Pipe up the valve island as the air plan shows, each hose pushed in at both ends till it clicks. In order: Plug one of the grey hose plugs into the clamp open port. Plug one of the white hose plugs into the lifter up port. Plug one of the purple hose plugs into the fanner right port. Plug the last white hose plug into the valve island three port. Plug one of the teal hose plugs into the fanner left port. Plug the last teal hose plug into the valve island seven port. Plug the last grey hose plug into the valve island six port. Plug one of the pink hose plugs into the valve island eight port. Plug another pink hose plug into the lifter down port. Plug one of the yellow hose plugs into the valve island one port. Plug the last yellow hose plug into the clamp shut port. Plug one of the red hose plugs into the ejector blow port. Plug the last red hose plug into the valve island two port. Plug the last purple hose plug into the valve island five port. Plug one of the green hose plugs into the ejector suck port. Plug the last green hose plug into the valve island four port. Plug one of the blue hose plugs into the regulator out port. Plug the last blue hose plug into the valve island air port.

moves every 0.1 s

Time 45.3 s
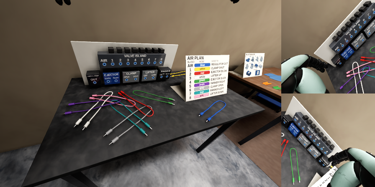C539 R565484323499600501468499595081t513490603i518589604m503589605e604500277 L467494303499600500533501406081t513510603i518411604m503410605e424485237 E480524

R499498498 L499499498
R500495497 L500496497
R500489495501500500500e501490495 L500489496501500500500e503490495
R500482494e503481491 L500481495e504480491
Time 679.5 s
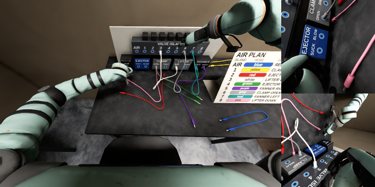C558 R555560355516565574403524500012t514522590i514557591m505536562e623535276 L477622363467590529443505418013t514479590i514442591m505464562e413581295 E500552

L503520501502502501500
L501518500
L500515499
L500513499
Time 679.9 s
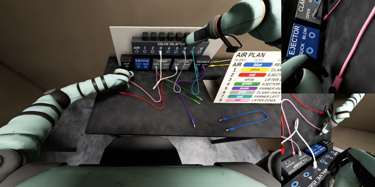C558 R555560356516565574403524500012t514522590i514557591m505536562e623535276 L478630364466589531441506419013t514479590i514442591m505464562e415585294 E500552

L499509499
L499503499
R499498498
hold
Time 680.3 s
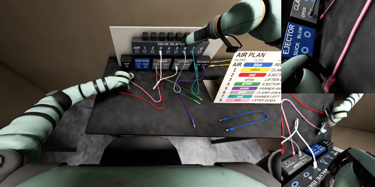C558 R555560355516565574403524500012t514522590i514557591m505536562e623535276 L478633364466589531441506419013t514479590i514442591m505464562e416586294 E500552

hold
L499499499
hold
L499500499
hold
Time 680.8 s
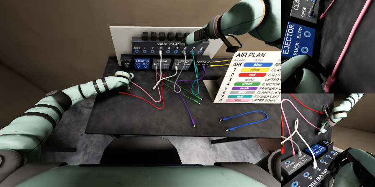C558 R555560355516565574403524500012t514522590i514557591m505536562e623535276 L478633364466589531441506419013t514479590i514442591m505464562e416586293 E500552

L500500499
L500500499
L500500499
L500500499
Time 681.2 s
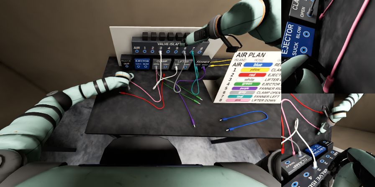C558 R555560355516565574403524500012t514522590i514557591m505536562e623535276 L478634364466589532441506419013t514479590i514442591m505464562e416586293 E500552

L499500499
L499501499
L499499499
hold
Lt501501501
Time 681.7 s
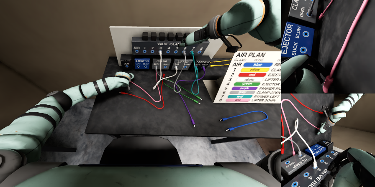C558 R555560356516565574403524500012t514522590i514557591m505536562e623535276 L478634364466589531441506419013t514478590i514442591m505464562e416586293 E500552

hold
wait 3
Lt501496500i501505500
hold
Li500505500
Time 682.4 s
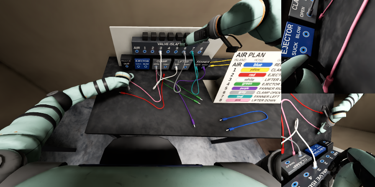C558 R555560356516565574403524500012t514522590i514557591m505536562e623535277 L478634364466589531441506419008t514476590i515446591m505464562e416586293 E500552

Lt500497500i500505500
Li500505500
Li501505500
Lt500500499i500503498
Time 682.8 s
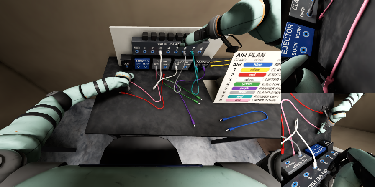C558 R555560355516565574403524500012t514522590i514557591m505536562e623535277 L478634364466589531441506419004t514474590i515450592m505464562e416586293 E500552

Lt501493496i502508495m500500498
Lt502486493i503512492m500500497
Lt502490495i502509495
Lt501494498i501506498m500500497
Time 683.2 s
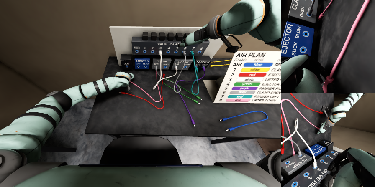C558 R555560355516565574403524500012t514522590i514557591m505536562e623535276 L478634364466589531441506419003t515473589i516452591m506464559e416586293 E500552

hold
Lm500500497
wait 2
Lm500500497
hold
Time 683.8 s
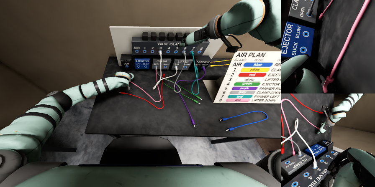C558 R555560355516565574403524500012t514522590i514557591m505536562e623535276 L478634364466589531441506419003t515473590i515451591m506463555e416586293 E500552

hold
L499498499
L499497499m500499499
L500495499
L499493500500500501500
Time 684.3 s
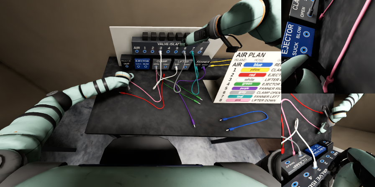C558 R555560355516565574403524500012t514522590i514557591m505536562e623535276 L478634364466589531441506419003t515473590i515451591m506463553e416586293 E500552

L494490501501498502500
L489488502501497504500
L483484503501495506500
L478480503502494508500
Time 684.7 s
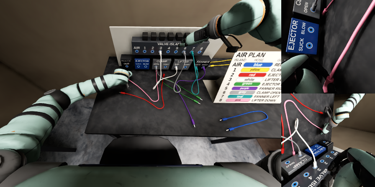C558 R555560355516565574403524500012t514522590i514557591m505536562e623535276 L473629365459586531445504417003t515473590i515452591m506463553e415584294 E500552

L476480503503494508500t501493497i502507496
L475480502503493508500t501491496i502509495
L475481500502493508500t501490495i502510494
L474482500501493507500t501488494i501512493
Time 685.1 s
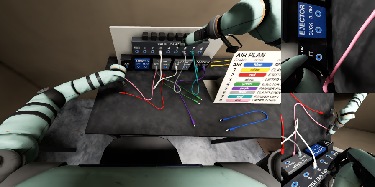C558 R555560355516565574403524500012t514522590i514557591m505536562e623535276 L462620366446579529453501412003t515473589i517452591m506463553e411581294 E500552

L473482499500493506500t501487494i501513492e491490501
L473482498500494506500t502485493i500514491
L473483497500494506500t503487494i500513492
L472484496500493506500t503488495i501512493
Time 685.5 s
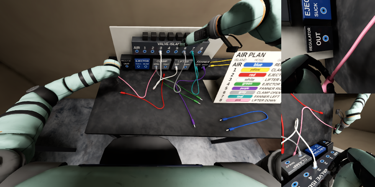C558 R555560355516565574403524500012t514522590i514557591m505536562e623535276 L450613365437574524462497408002t514472589i516452591m506463553e406578293 E500552

L471485495500493506500t503487494i502513492
L472486495500494506500t503489495i502511493
L471488495500494506500i502510494
L471489495500493506500t502491496i502509495
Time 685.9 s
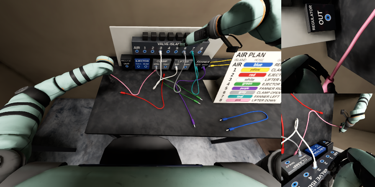C558 R555560355516565574403524500012t514522590i514557591m505536562e623535276 L437607363429568517471494404003t515472589i515452591m506463553e401575291 E500552

L470491495499494505500t501494498i501506497e488492495
L469493494499495504500e486490493
L469493493499495502500
L469494493498496501500
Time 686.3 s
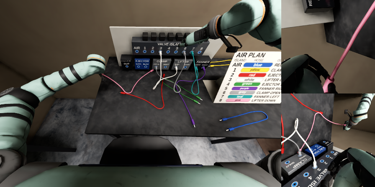C558 R555560356516565574403524500012t514522590i514557591m505536562e623535276 L423604361424564510480491402003t515473590i515452591m506463553e394572287 E500552

L469495493498496502500
L469495493499496502500
L469495492499496501500
L469495492498497501500
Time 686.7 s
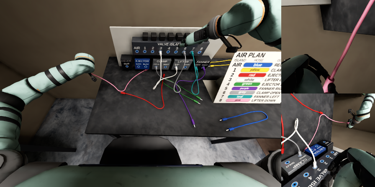C558 R555560356516565574403524500012t514522590i514557591m505536562e623535276 L409602358422563504486489402003t515473590i515452591m506463553e387569281 E500552

L469496492498497501500
L470496491499496501500
L473497492499497501500
L477497493499497501500
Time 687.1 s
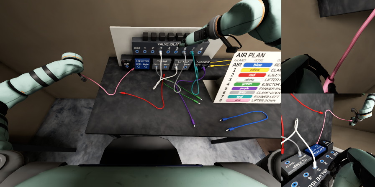C558 R555560356516565574403524500012t514522590i514557591m505536562e623535277 L396601355421562499490486401003t515473590i515452591m506463553e381565275 E500552

L482498494499498501500e494492494
L487498496499499501500
L493498498
L498499498500499500500
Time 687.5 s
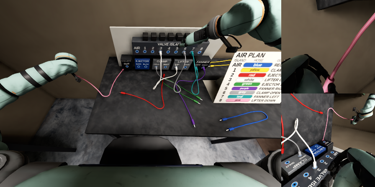C558 R555560356516565574403524500012t514522590i514557591m505536562e623535277 L390601353421561497492485401003t515473590i515452591m506463553e379562273 E500552

L500498499
hold
hold
hold
L501499498
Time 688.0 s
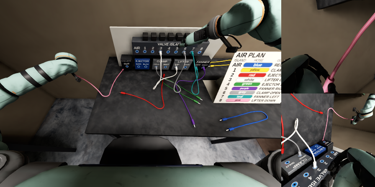C558 R555560356516565574403524500012t514522590i514557591m505536562e623535277 L390601353421561496493485401003t515473590i515452591m506463553e379562273 E500552

hold
L501498499
hold
hold
L501499495500503500500
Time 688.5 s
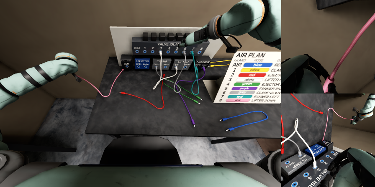C558 R555560356516565574403524500012t514522590i514557591m505536562e623535277 L390601353421561496493485401003t515473590i515452591m506463553e379562273 E500552

L502499492500507500500
L503498488500510500500
L504498485500512500500
L503498484500512500500t500492496i501507496
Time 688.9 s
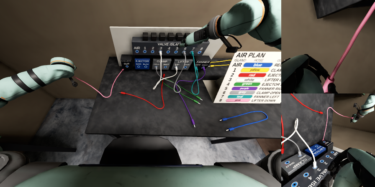C558 R555560356516565574403524500012t514522590i514557591m505536562e623535277 L391601349421560508479485403003t515473590i515452591m506463553e375559267 E500552

L503499484500512499500t500491495i502508495
L504499485500513499500t500489495i502510494
L504499485500513500500t501488494i502511493
L503498486499511500500t501487493i502513492
